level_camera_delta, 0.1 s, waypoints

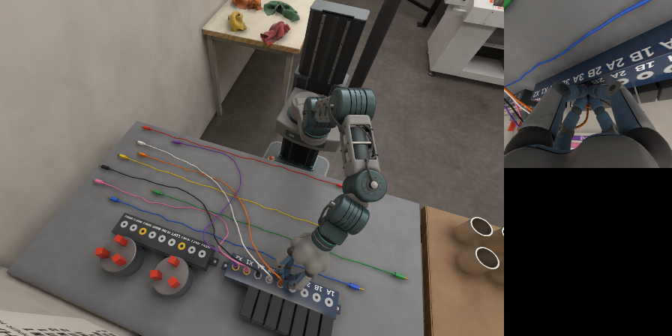R 111 734 132, -44 82 -37, -1 -41 -91, 8, tips 0 -12 158, 12 0 158, 0 15 159, -15 0 159. Base. Camera 806, 2 83 56, 100 -2 0

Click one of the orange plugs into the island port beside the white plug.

R502503502503499498492t500506500i494500500m500495498r505500498 B500500500
